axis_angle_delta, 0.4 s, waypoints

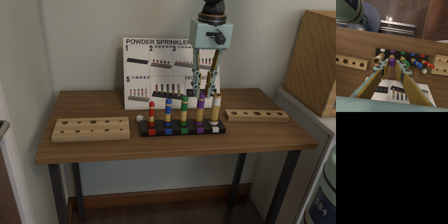R 468 -359 963, 0 0 -100, 100 0 0, 26. Base. Camera 766 509 1368, -18 -86 -48, -98 17 6

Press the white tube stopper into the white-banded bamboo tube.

position: 0.0 0.0 0.2; gripper: 4.1
base: 0.0 0.0 0.0
